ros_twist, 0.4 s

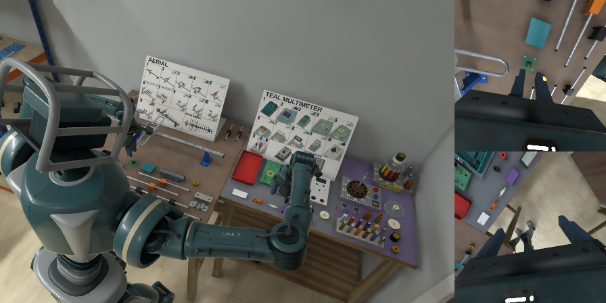R 459 -440 181, 0 0 -100, -39 -92 0, 110. L 400 212 78, 1 0 -100, -98 -20 -1, 21. Base. Camera -242 -517 1056, 64 30 -71, 52 -85 11

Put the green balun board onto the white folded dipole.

right_twist: {linear: {x: 0.000, y: 0.000, z: 0.000}, angular: {x: 0.00, y: 0.00, z: 0.00}}
right_gripper: {position: 0.110}
left_twist: {linear: {x: 0.009, y: 0.004, z: -0.076}, angular: {x: 0.00, y: 0.00, z: 0.00}}
left_gripper: {position: 0.021}
cmd_vel: {linear: {x: 0.000, y: 0.000}, angular: {z: 0.000}}
